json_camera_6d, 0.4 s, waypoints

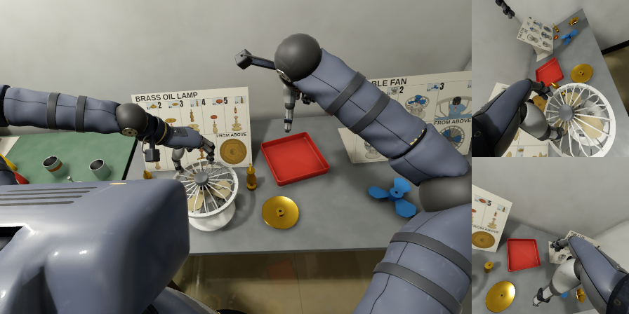R 140 -110 636, 8 64 76, 38 -72 57, 96, tips 15 -12 123, 23 106 124, 6 106 125, -10 40 66, -22 39 60. L -113 18 742, 8 65 76, -91 35 -21, 68, tips 15 -5 125, 23 -88 125, 6 -88 126, -10 -41 66, -21 -40 59. Camera 820, -8 -64 -76
{"right": {"position": [0.140, -0.110, 0.636], "rotation": [-0.920, -0.243, 0.308, 0.383, -0.725, 0.572], "gripper": 0.096, "thumb": [0.015, -0.012, 0.123], "index": [0.023, 0.106, 0.124], "middle": [0.006, 0.106, 0.125], "ring": [-0.010, 0.040, 0.066], "little": [-0.022, 0.039, 0.060]}, "left": {"position": [-0.113, 0.018, 0.742], "rotation": [0.400, 0.678, -0.617, -0.913, 0.351, -0.205], "gripper": 0.068, "thumb": [0.015, -0.005, 0.125], "index": [0.023, -0.088, 0.125], "middle": [0.006, -0.088, 0.126], "ring": [-0.010, -0.041, 0.066], "little": [-0.021, -0.040, 0.059]}}

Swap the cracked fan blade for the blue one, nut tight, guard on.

{"right": {"position": [0.139, -0.110, 0.635], "rotation": [-0.920, -0.243, 0.308, 0.383, -0.725, 0.572], "gripper": 0.096, "thumb": [0.015, -0.012, 0.123], "index": [0.023, 0.106, 0.124], "middle": [0.005, 0.106, 0.125], "ring": [-0.010, 0.040, 0.066], "little": [-0.021, 0.039, 0.060]}, "left": {"position": [-0.105, 0.022, 0.744], "rotation": [0.382, 0.683, -0.623, -0.920, 0.343, -0.188], "gripper": 0.061, "thumb": [0.015, -0.008, 0.125], "index": [0.023, -0.086, 0.125], "middle": [0.007, -0.085, 0.125], "ring": [-0.010, -0.040, 0.066], "little": [-0.021, -0.039, 0.059]}}
